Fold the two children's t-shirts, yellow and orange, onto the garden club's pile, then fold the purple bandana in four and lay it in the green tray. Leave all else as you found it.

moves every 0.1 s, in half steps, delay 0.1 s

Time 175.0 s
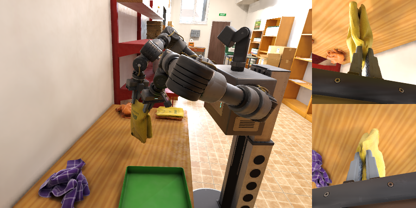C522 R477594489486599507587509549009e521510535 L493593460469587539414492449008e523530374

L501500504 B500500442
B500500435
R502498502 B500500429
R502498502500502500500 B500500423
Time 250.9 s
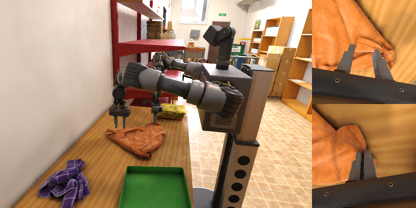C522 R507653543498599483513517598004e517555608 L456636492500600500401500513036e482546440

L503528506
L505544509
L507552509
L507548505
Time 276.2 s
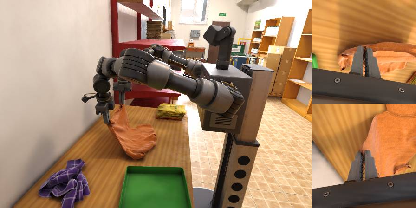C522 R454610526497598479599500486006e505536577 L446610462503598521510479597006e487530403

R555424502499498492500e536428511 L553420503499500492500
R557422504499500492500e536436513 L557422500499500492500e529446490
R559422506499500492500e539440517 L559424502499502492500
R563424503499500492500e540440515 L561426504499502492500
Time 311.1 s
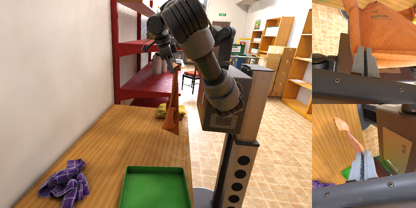C522 R532546533529592475594467490004e553495603 L523546462536592516506481598003e519495386

R524540501499500492500e484532531 L524566501499502494500e460544485
R520546499499500494500 L522572501499500494500e462544487
R512554500 L512578500e463542493
R498558500 L498578500500500500500e465538497
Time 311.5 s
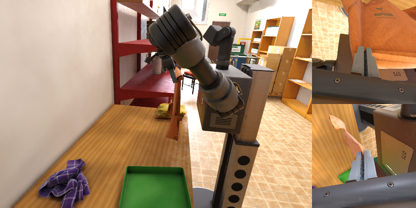C522 R537553532533591475593464491004e550501608 L527558462539591515506481598003e511503384

R478560499500500502500 L476572499501500504500e472530502
R458558500501500506500 L457564498501500508500e478522505
R443556500501502510500 L443556496501498510500e484516504
R439550498502502512500 L439550496502498512500
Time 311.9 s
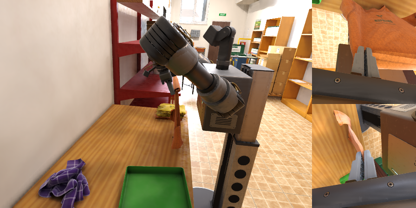C522 R533565532532591475593465491004e545506609 L524572462538591516506481598003e505509384

R435548499502502512500 L435546499502498512500
R431544500502500512500 L433542499502498512500
R430544502504500512500 L431542500500498512500
R430542502504502514500 L431542500500500514500
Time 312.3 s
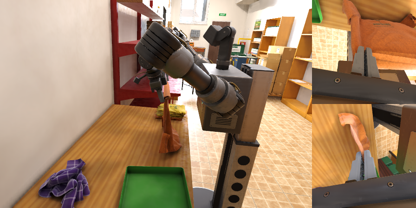C522 R521574532525594475595472490004e538508606 L512582462531593517506480598003e502513385

R432544502502502514500 L432542502500500514500
R434546503502502514500e473514484 L434544503502498514500
R436550505502502514500e474516486 L436546505502498514500
R437552509502502514500e474520489 L438550505502498514500
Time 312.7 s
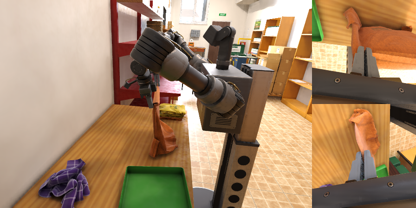C522 R508583532518596477597479489004e532511602 L498590462523596518507480598003e499516388

R439552509502502514500e475524493 L438550505502498514500
R439552511502502516500 L440552506502498514500
R439552511502502516500 L441552508502498514500e482522517
R441552508502502516500 L441552508502498514500
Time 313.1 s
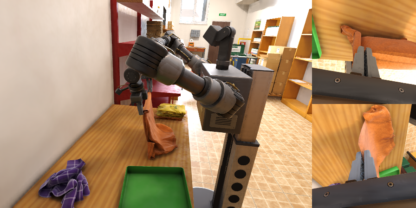C522 R495593534509597478599488488004e527516600 L486600463515597519508479598003e495521390

R440552506502502516500 L441550510502498516500
R440552506502502516500 L441552510502498516500
R438550507504502516500 L441552508500500514500
R438552507502500516500 L440554506502498514500
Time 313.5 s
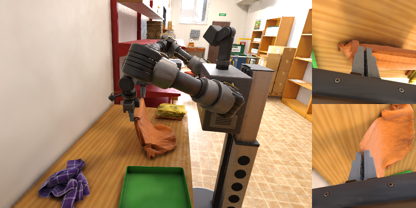C522 R484604535499598479599498486004e522522599 L475610465505598521509479597003e491527393

R438554507502500516500 L443552508502498514500
R439556509502502516500e476532489 L445554508502498514500
R439554509502502514500e478528485 L445552510502500514500
R440552506502502514500e478532487 L447550509502498514500
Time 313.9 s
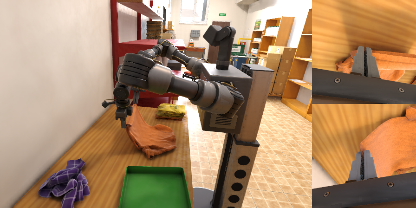C522 R472615537490598480599507486004e516529597 L463621466497598521510479597003e487534397

R440552506502502514500 L447548507502498512500
R440552506502502514500 L447546507501498510500
R439552509502502514500 L449546507501500510500
R439552511502502512500 L449544507501500510500
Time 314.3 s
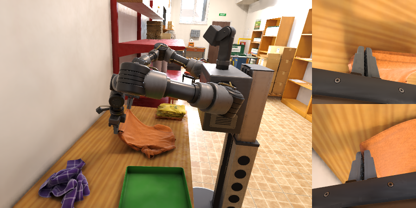C522 R461625538482597482598515485004e512536594 L453631468490597522511479597003e484541400

R441552510502502512500 L450544507501498510500
R443554510502502512500 L450544507501498510500e491530519
R443556510502502512500 L452544505501498510500e491530521
R443556508502500512500 L454542504501500508500e493528519
